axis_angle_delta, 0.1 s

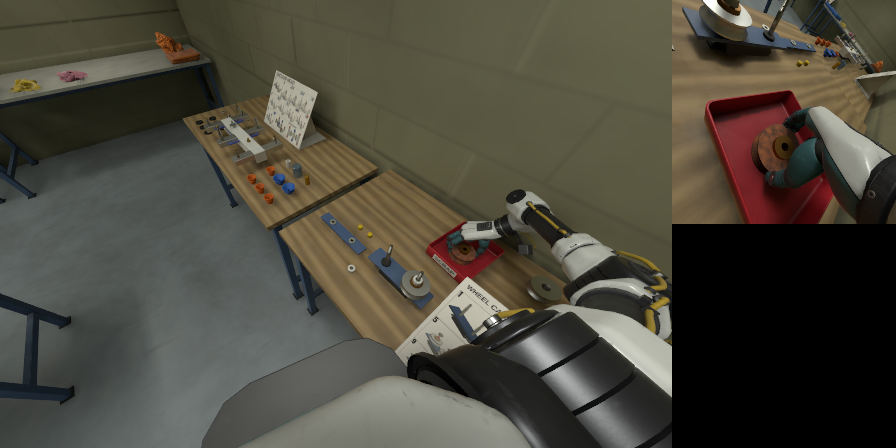R 303 -601 28, 0 0 -100, 68 73 0, 66, tips 15 5 125, 24 87 125, 6 84 126, -11 43 56, -22 42 51. Base. Head -22 50. Camera 62 -37 692, 60 -24 -77, -37 -93 0

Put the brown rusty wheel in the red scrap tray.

position: 0.0 0.1 0.3; rotation: 0.87 -0.49 -0.09 0.2; gripper: 5.1; thumb: 0.1 3.5 -0.4; index: -0.2 -1.8 -0.1; middle: 0.0 -1.7 -0.4; ring: 0.0 0.0 0.0; little: 0.1 -0.1 0.1
base: 0.0 0.0 0.0
